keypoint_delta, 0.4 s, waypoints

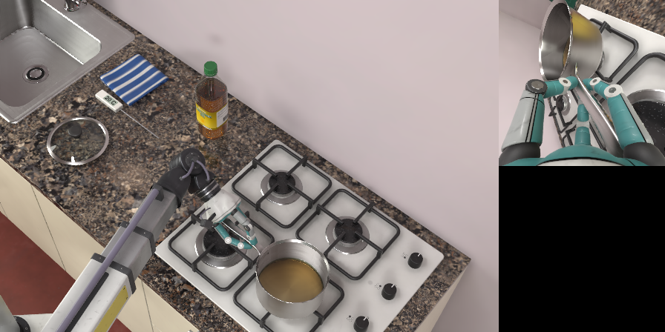R 30 1553 888, 63 54 -56, -41 84 35, 4, tips 0 -16 143, 5 5 146, -5 6 147. Camera 1686, 1 81 58, 100 -2 0

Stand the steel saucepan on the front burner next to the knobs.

R502506498504496497487524513t500515492i470480473m529480472
